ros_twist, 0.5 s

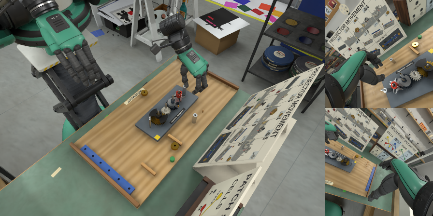R 417 -106 326, 0 0 -100, 100 0 0, 96, tips 15 -12 123, 21 106 124, 4 106 125, -13 107 122, -28 104 102. L 562 190 130, 4 0 -100, -100 -5 -4, 26, tips 15 -26 125, 24 -67 125, 6 -67 125, -10 -40 66, -21 -39 60. Base. Camera 875 -282 724, -43 44 -79, 71 70 1

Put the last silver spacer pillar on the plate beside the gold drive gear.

right_twist: {linear: {x: 0.000, y: 0.000, z: 0.000}, angular: {x: 0.00, y: 0.00, z: 0.00}}
right_gripper: {position: 0.096}
right_thumb: {thumb_x: 0.000, thumb_y: 0.000, thumb_z: 0.000}
right_index: {index_x: 0.000, index_y: 0.000, index_z: 0.000}
right_middle: {middle_x: 0.000, middle_y: 0.000, middle_z: 0.000}
right_ring: {ring_x: 0.000, ring_y: 0.000, ring_z: 0.000}
right_little: {little_x: 0.000, little_y: 0.000, little_z: 0.000}
left_twist: {linear: {x: 0.101, y: -0.064, z: -0.074}, angular: {x: -0.01, y: -0.01, z: -0.08}}
left_gripper: {position: 0.025}
left_thumb: {thumb_x: 0.000, thumb_y: 0.000, thumb_z: 0.000}
left_index: {index_x: 0.000, index_y: 0.000, index_z: 0.000}
left_middle: {middle_x: 0.000, middle_y: 0.000, middle_z: 0.000}
left_ring: {ring_x: 0.000, ring_y: 0.000, ring_z: 0.000}
left_little: {little_x: 0.000, little_y: 0.000, little_z: 0.000}
cmd_vel: {linear: {x: 0.000, y: 0.000}, angular: {z: 0.000}}
